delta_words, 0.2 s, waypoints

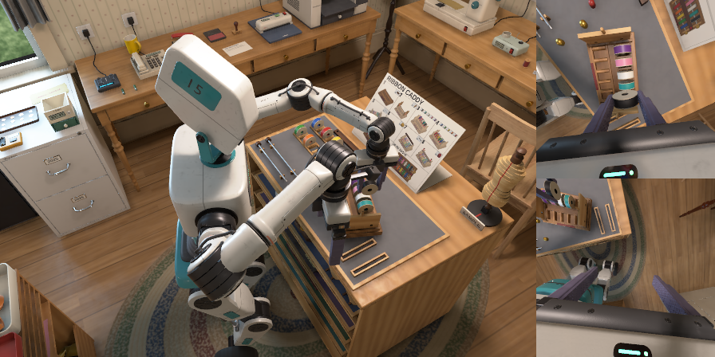R 98 796 515, 0 100 0, 11 0 -99, 128. L 284 1028 854, 0 100 1, 100 0 10, 54. Base. Camera 1212, -4 75 66, 100 6 0

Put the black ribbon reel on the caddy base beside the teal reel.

R right 0 tipaway 0 L right 5 down 48 near 28 cw 2 close 11 B500500500
